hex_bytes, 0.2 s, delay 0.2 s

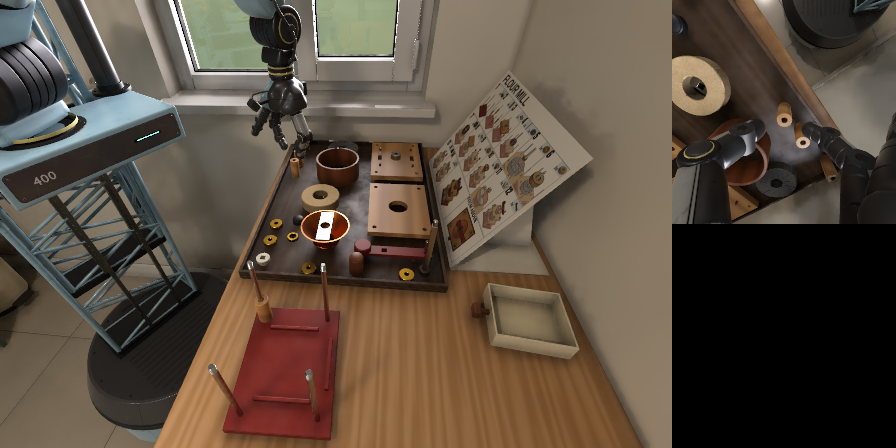R -132 410 785, 0 100 -1, -69 0 72, 44, tips 0 -35 176, 30 124 157, 0 33 178, -30 125 157. Camera 1364, -2 66 75, 100 3 0

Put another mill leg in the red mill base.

800800800800800800B49800800800800800800800800800800800800
